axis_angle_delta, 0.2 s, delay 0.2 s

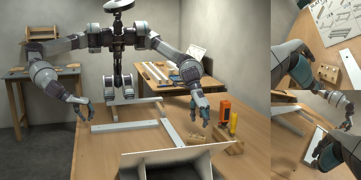R 739 -271 879, 0 20 -98, 0 98 20, 8, tips 22 44 154, 30 73 155, 6 72 154. L 1002 308 910, 0 0 -100, -97 -25 0, 46, tips 21 -11 153, 22 -100 150, 8 -55 93. Base. Camera 2153 -198 1496, -94 15 -31, 16 99 -3

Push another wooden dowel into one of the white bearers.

right position: 0.0 0.0 0.0; gripper: 0.8; thumb: 0.0 0.0 0.0; index: 0.0 0.0 0.0; middle: 0.0 -0.1 0.0
left position: 0.0 -0.1 -2.3; rotation: 0.24 -0.96 0.16 0.1; gripper: 2.5; thumb: 0.3 -1.3 -2.0; index: 0.4 1.6 -1.5; middle: 0.0 0.0 0.0
base: 0.0 0.0 0.0
